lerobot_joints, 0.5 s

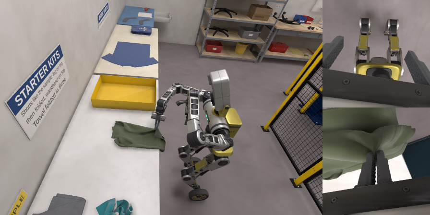R joints 77 39 -78 102 -92 69 -14, 467 -56 894, 12 46 -88, -96 26 0, 5. L joints 121 21 -75 109 -53 103 -94, 276 33 1122, 0 0 -100, -18 -98 0, 107. Torso joints 346. Base. Camera 584 882 2010, -10 -72 -68, -99 4 11
{"right_j1.pos": 77.2, "right_j2.pos": 38.9, "right_j3.pos": -77.6, "right_j4.pos": 102.4, "right_j5.pos": -92.3, "right_j6.pos": 68.9, "right_j7.pos": -13.7, "right_grip.pos": 5, "left_j1.pos": 121.4, "left_j2.pos": 21.2, "left_j3.pos": -74.6, "left_j4.pos": 108.8, "left_j5.pos": -52.7, "left_j6.pos": 103.0, "left_j7.pos": -94.4, "left_grip.pos": 98, "t1.pos": 346.0, "forward.pos": 0.0, "left.pos": 0.0, "turn_left.pos": 0.0}

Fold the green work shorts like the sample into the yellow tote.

{"right_j1.pos": 62.9, "right_j2.pos": 54.8, "right_j3.pos": -71.5, "right_j4.pos": 108.0, "right_j5.pos": -82.8, "right_j6.pos": 52.0, "right_j7.pos": -34.5, "right_grip.pos": 6, "left_j1.pos": 121.4, "left_j2.pos": 21.2, "left_j3.pos": -74.6, "left_j4.pos": 108.8, "left_j5.pos": -52.8, "left_j6.pos": 103.1, "left_j7.pos": -94.4, "left_grip.pos": 98, "t1.pos": 346.0, "forward.pos": 0.1, "left.pos": 0.0, "turn_left.pos": 0.0}
